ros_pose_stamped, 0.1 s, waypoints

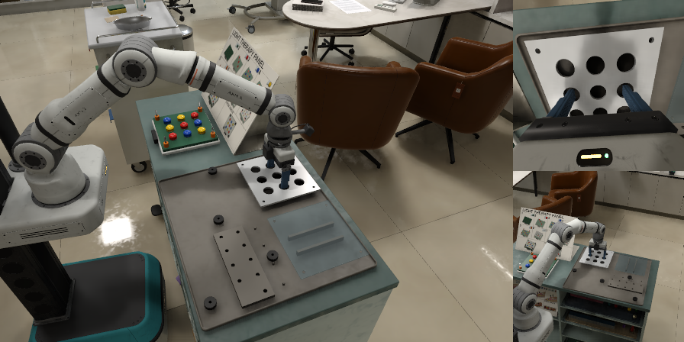R 707 -127 34, 0 0 -100, 16 -99 0, 89. Base. Camera 452 -918 781, 18 73 -66, 97 -22 1
pose: {position: {x: 0.7074, y: -0.1271, z: 0.0344}, orientation: {x: 0.997, y: 0.081, z: 0.001, w: 0.001}}
gripper: {position: 0.0895}
base: {forward: 0.0000, left: 0.0000, turn_left: 0.000}

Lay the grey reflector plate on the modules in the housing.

pose: {position: {x: 0.7076, y: -0.1270, z: 0.0346}, orientation: {x: 0.997, y: 0.081, z: 0.001, w: 0.001}}
gripper: {position: 0.0495}
